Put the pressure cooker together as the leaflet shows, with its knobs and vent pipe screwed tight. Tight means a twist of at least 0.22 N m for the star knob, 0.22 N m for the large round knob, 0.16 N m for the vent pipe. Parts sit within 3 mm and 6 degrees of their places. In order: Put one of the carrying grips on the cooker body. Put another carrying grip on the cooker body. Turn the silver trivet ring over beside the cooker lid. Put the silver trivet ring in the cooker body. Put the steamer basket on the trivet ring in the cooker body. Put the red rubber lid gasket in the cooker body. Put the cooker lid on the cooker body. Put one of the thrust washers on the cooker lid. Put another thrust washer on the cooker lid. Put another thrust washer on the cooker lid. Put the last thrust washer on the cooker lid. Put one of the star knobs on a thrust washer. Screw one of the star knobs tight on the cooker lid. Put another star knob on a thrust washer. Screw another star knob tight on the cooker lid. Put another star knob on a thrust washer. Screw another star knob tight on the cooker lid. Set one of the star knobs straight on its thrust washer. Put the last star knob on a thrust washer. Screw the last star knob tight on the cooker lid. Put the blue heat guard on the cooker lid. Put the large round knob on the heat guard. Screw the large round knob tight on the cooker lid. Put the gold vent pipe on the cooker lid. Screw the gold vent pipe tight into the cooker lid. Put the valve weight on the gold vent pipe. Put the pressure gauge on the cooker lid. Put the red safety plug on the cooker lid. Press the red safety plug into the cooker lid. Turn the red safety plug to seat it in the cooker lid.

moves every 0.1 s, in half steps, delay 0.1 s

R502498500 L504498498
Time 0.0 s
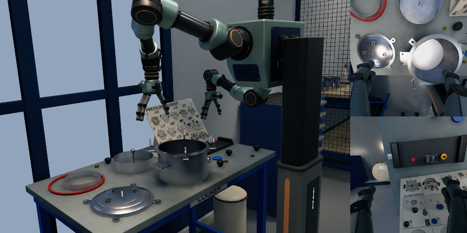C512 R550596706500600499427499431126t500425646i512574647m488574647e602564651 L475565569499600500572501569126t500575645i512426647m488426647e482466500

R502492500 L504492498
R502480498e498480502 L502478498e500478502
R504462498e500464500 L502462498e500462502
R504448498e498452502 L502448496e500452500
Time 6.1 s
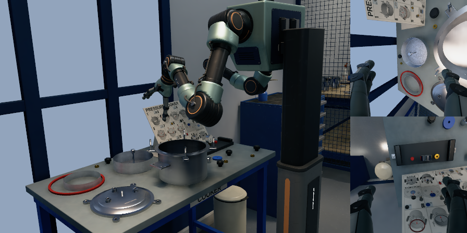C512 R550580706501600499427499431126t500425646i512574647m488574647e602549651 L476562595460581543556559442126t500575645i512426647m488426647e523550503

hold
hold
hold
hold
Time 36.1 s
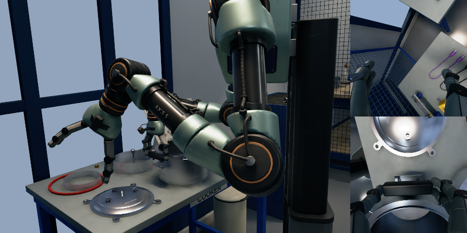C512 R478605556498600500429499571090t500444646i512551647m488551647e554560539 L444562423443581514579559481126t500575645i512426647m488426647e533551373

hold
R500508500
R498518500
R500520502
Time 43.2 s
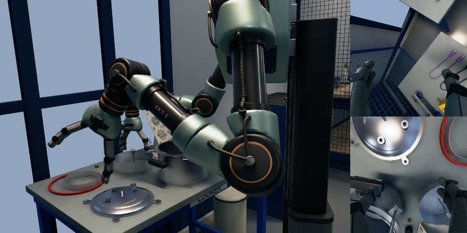C512 R453604570499600500415499552117t500432645i512567646m488567646e529552548 L444562423443581514579558481126t500575645i512426647m488426647e534550373

Rt500476485i500526485m500525486
Ri500516489m500516489
Rt500494495
hold
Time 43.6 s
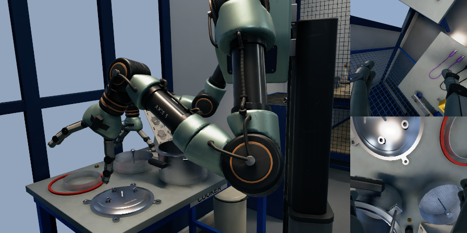C512 R454604570499600500415499552126t500401628i512599631m488599631e529552548 L444562423443581514579558481126t500575645i512426647m488426647e534550373

hold
B503498503
B511492510
B522484520
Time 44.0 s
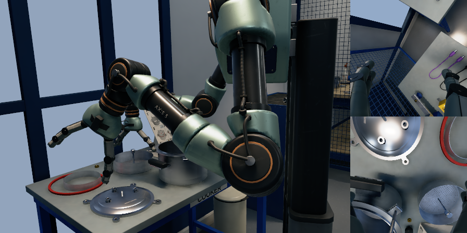C512 R453603569499600500415499552126t500398626i512602629m488600630e529552548 L444562423443581514579559481126t500575645i512426647m488426647e534550373

B534476530
B543470539
B550466544
B552464547
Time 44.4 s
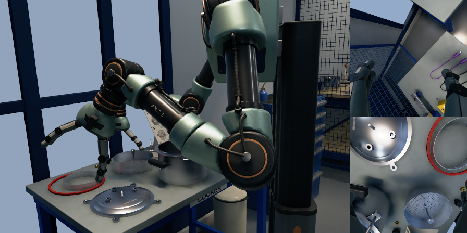C512 R436603571498600500411499545126t500398626i512602629m488600630e512552557 L438562424442581509580559488126t500575645i512426647m488426647e531551383

B551465546
B547468542
B538474534
B529480527
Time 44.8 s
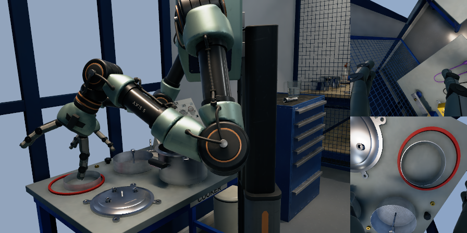C512 R404604573499600499406500533126t500398626i512602629m488600630e483552567 L425562428442581501581558498126t500575645i512426647m488426647e524550397

B517488517
R508494497
hold
hold
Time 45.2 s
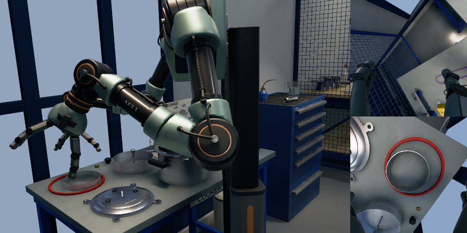C512 R391604571499600499404500528126t500398626i512602629m488600630e471552570 L421562428442581498581558503126t500575645i512426647m488426647e522550402

hold
hold
hold
hold
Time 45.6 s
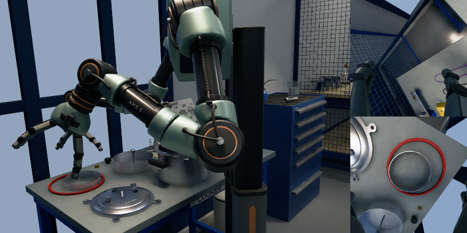C512 R393603570499600499404499528126t500398626i512602629m488600630e471552570 L423562427441581498581559503126t500575645i512426647m488426647e522550402

hold
hold
hold
R502510498t500503502i500497502m500499501
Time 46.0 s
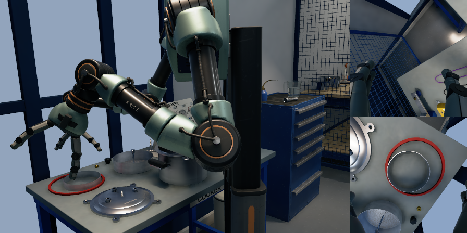C512 R392604571499600499404499528126t500398626i512602629m488600630e471552570 L422562427442581498581558503126t500575645i512426647m488426647e522550402

R498528498t500502501i500499501m500498501
R499546494t500505504i500496503m500495504
R499558492500498500500t500501501i500499501m500499501
R501558490t500504503i500496503m500497502
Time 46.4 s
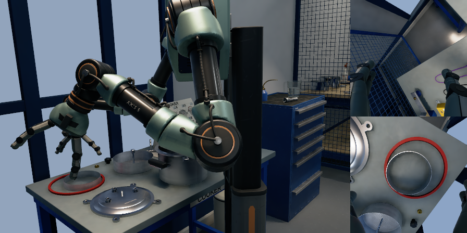C512 R392609570499600499404499528126t500401628i512600630m488598631e471552569 L422562427442581498581558503126t500575645i512426647m488426647e522550402

R503550494t500499500i500499500m500502499
R502538498t500499499
R502524500i500501499
R502512500
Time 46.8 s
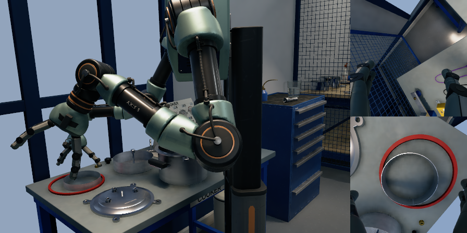C512 R392620569499600499404500527126t500402629i512598632m488599631e470552567 L422562427442581498581558503126t500575645i512426647m488426647e522550402

hold
hold
hold
R503514508
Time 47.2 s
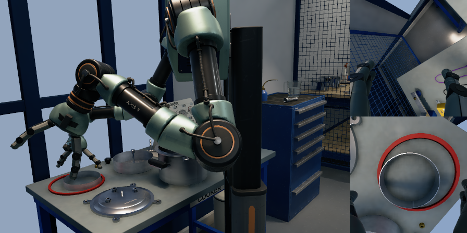C512 R392622569499600499404499527126t500401628i512598631m488599631e470552567 L422562427442581498581558503126t500575645i512426647m488426647e522550402

R505534514500498500500
R505550516
R501552510
R501546506
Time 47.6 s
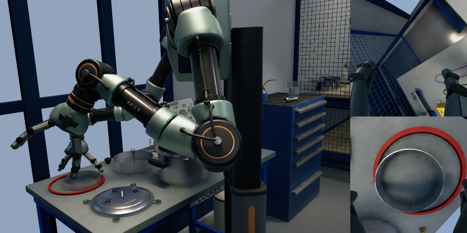C512 R392628571499600499403500526126t500401628i512598631m488599631e469551568 L422562427442581498581558503126t500575645i512426647m488426647e522550402

R502530502
hold
R504502500
hold
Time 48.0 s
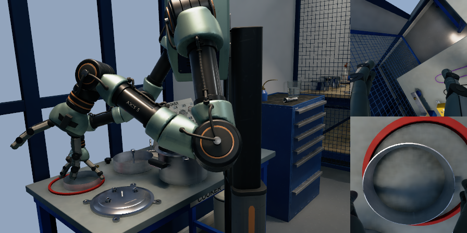C512 R392636571499600499403500526126t500401628i512598631m488599631e466549567 L422562427442581498581558503126t500575645i512426647m488426647e522550402

hold
Rt500504504i500495503m500498501
Rt500512510i500487508m500490506
Ri500487508m500490506
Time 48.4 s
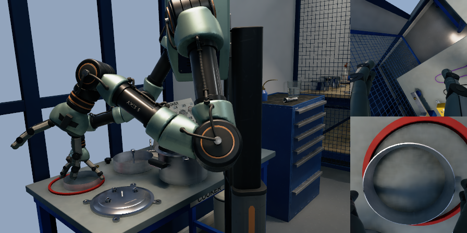C512 R393636571499600499403499526126t500403630i512596633m488598632e466550567 L422562427442581498581558503126t500575645i512426647m488426647e522550402

Rt500512509i500489507m500490506
Rt500510507i500495504m500492505
Rt500499499i500501499m500493504
R502498500t500504502i500496502m500496502
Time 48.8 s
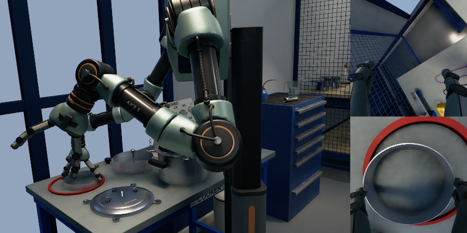C512 R393636571499600499403499526126t500413639i512588639m488588638e466550567 L422562427442581498581559503126t500575645i512426647m488426647e522550402

R500488500t500514506i500488505m500490504
R502472500t500524510i500482508m500484507
R502452502498498502500t500526510i500481508m500482508
R504436502
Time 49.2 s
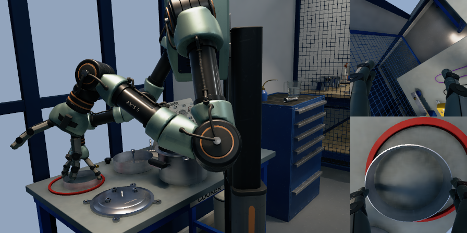C512 R393632571499600499403499526126t500416640i512585640m488585639e467550568 L422562427442581498581558503126t500575645i512426647m488426647e522550402

R510414501500494500500
R518396500500490500500m500482507
R536396503500486500500i500481507
R553404509500486498500
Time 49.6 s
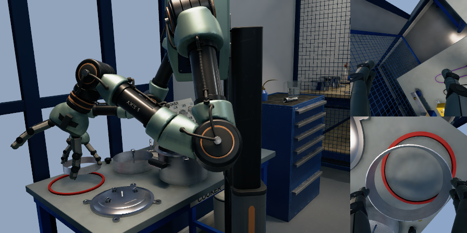C512 R395614572498600498402498521126t500416640i512585640m488585640e473553570 L422562427442581498581558503126t500575645i512426647m488426647e522550402

R575420515500484498500
R591434518500482498500
R605450519500480498500
R609458518500480498500
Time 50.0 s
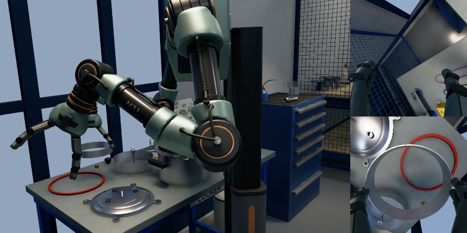C512 R411598575498600499400499508126t500416640i512585640m488585640e486557577 L422562427442581498581558503126t500575645i512426647m488426647e522550402

R607462518498482498500
R605460519498482498500
R606462522500484500500
R605466519500486500500
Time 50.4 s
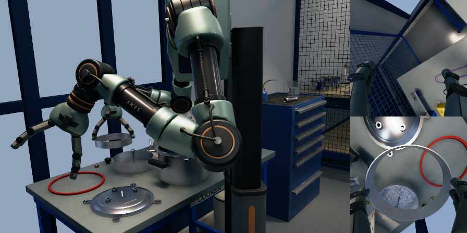C512 R433590578499600499400499495126t500416640i512585640m488585640e504555592 L422562427442581498581558503126t500575645i512426647m488426647e522550402

R593472516498490498500
R579476513498494498500
R557482509
R540488504
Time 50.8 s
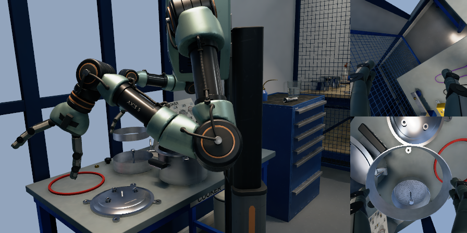C512 R451585582499600499401498488126t500416640i512584640m488585640e518537618 L422562427441581498581559503126t500575645i512426647m488426647e521551402

R520492500498500498500
hold
Rt500523508i500480508
hold
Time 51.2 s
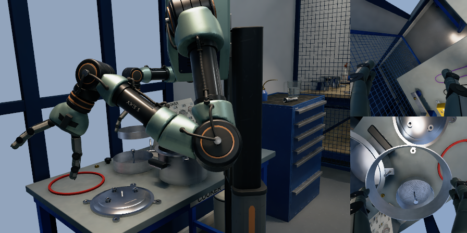C512 R454583582500600498401499488126t500416640i512584640m488585640e518524628 L422562427442581498581558503126t500575645i512426647m488426647e521551402

B500500499
R502500500t500521506i500481507m500481507 B497503491
Rt500484495i500511497m500508498 B493509476
Rt500480494m500512497 B487516459
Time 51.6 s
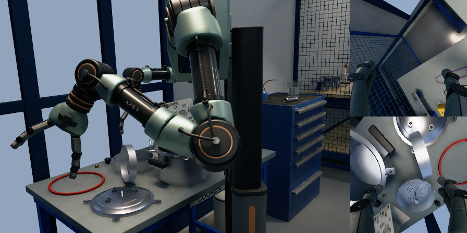C512 R456584583500600498400500490105t500441649i512563649m488565648e520524627 L421562429442581499581558501126t500575645i512426647m488426647e521551402

B483521446
B480525435
B479527430
B479527431
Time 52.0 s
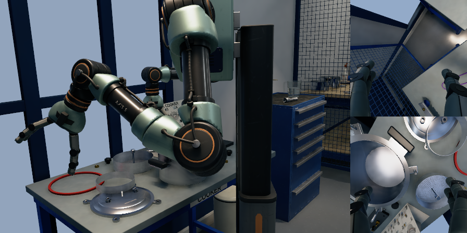C512 R478584584499600498400499507126t500420643i512579644m488578644e545524619 L419562438442581509580559488126t500575645i512426647m488426647e513550395

B481525437
B484521446
B489515459
B494508477
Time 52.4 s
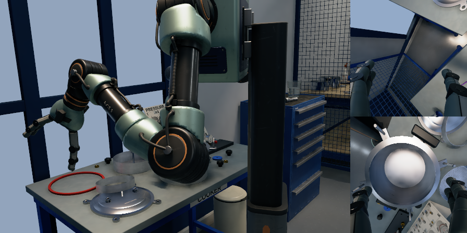C512 R501583581499600498403499524126t500420642i512579644m488578644e574524603 L417562447444581519577559474126t500575645i512426647m488426647e502551390

hold
hold
hold
hold
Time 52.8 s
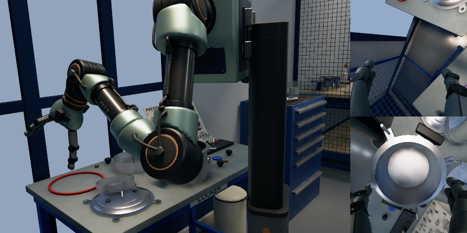C512 R504584581499600498404499526126t500420642i512579644m488578644e580524599 L416562450445581520576558472126t500575645i512426647m488426647e499551389

hold
hold
B498498504
B491493517
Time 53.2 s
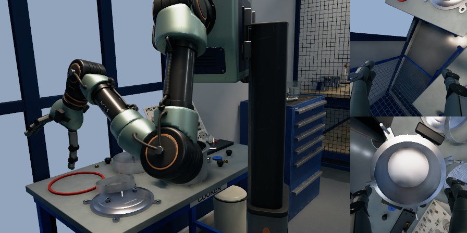C512 R504584581499600498404499526126t500420642i512579644m488578644e580524599 L416562450445581520576559472126t500575645i512426647m488426647e499551389

B482487533
B476483543
B478484539
B487490522
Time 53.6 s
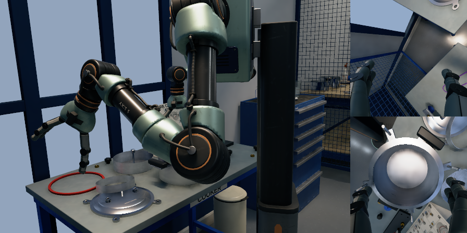C512 R502584580499600498401500517126t500420642i512579644m488578644e578524605 L428562440444581515579558480126t500575645i512426647m488426647e514550388

hold
hold
hold
hold
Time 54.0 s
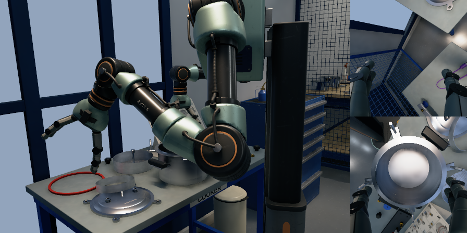C512 R503584580499600498401499514126t500420642i512579644m488578644e577525607 L432562439443581513579559482126t500575645i512426647m488426647e521551389

hold
hold
hold
hold
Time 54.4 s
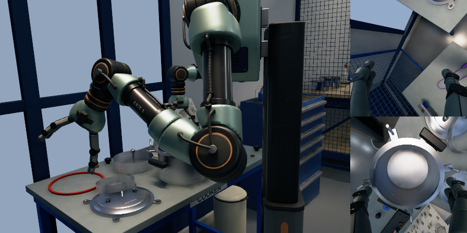C512 R503584580499600498401499515126t500420642i512579644m488578644e577524607 L432562439443581513579559482126t500575645i512426647m488426647e521550388

hold
hold
R483504492500498500500t500495497i500505497m500506496
R469508485t500487491i500514491m500514490
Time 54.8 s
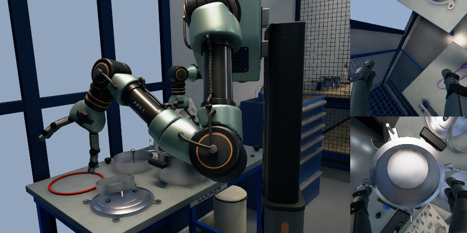C512 R502584580499600498401500514126t500420642i512579644m488579644e577524607 L431562439443581513579558482126t500575645i512426647m488426647e521551389

R452512476496494502500t500482487i500519488m500519488
R436516470494490503500t500486489m500515490
R421520467491486505500
R405526463490482505500
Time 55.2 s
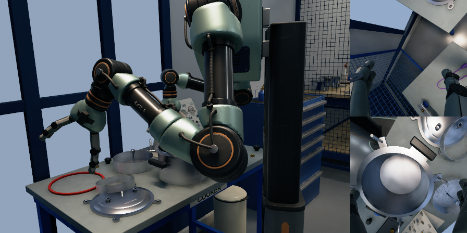C512 R491587575498600494400498509126t500402630i512597632m488597632e569547586 L432562439443581513579559482126t500575645i512426647m488426647e521551389

R397530465490478505500
R397530463492476503500
R399530461496474500500
R401528457503474494500
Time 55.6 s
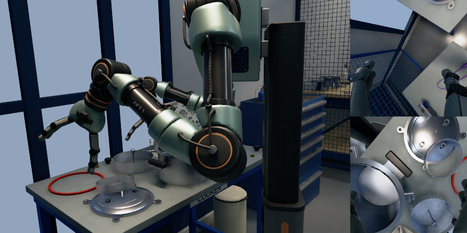C512 R469594567498599486400497493126t500401628i512599631m488598631e547559563 L431562439443581513579558482126t500575645i512426647m488426647e521551389

R398526455505472492500
R396528452501474494500
R401536459496476498500
R409550466494480501500
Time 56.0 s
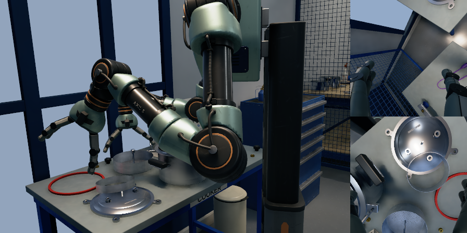C512 R447600557506599486404502474126t500401628i512599631m488598631e522557548 L431562438443581513579558482126t500575645i512426647m488426647e521551389

R426562475494484503500
R453570486496488504500
R478564494498492504500
R494552499
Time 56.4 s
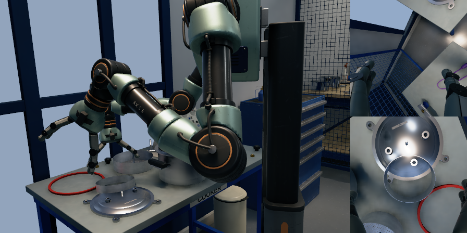C512 R433613552508598483407501462126t500401628i512599631m488598631e507550546 L431562439443581513579558482126t500575645i512426647m488426647e521550388

R502532502
hold
hold
hold
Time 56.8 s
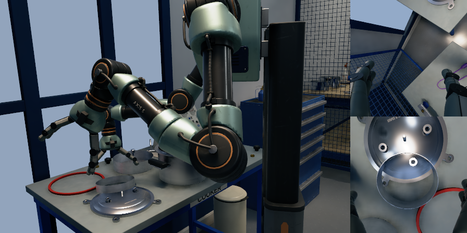C512 R432619552507598483408500462126t500401628i512599631m488598631e505549547 L432562439443581513579558482126t500575645i512426647m488426647e521550388

hold
R501516508
R501532514498500498500
R503546512
R503552506
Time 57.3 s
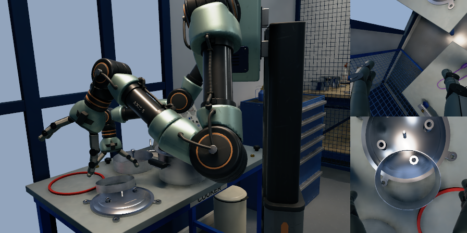C512 R432623553508598483408500462126t500401628i512599631m488598631e504548548 L432562438443581513579558482126t500575645i512426647m488426647e521550388

R506546501500500500500
R502528496500500500500
R504514496
hold
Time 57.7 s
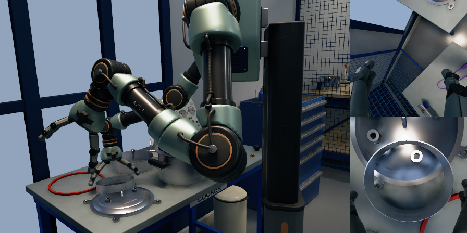C512 R433632554509598482408501462126t500401628i512599631m488598631e500545550 L431562439443581513579558482126t500575645i512426647m488426647e521550388

hold
hold
hold
hold
Rt500509508i500492505m500491506
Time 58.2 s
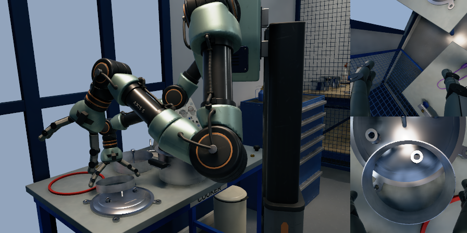C512 R433633553508598482408501462126t500401628i512599631m488598631e500545550 L431562439443581513579558482126t500575645i512426647m488426647e521550388

Rt500513510i500488507m500487508
Rt500514510i500489507m500488508
Rt500513509i500491506m500490507
Rt500501500m500499500
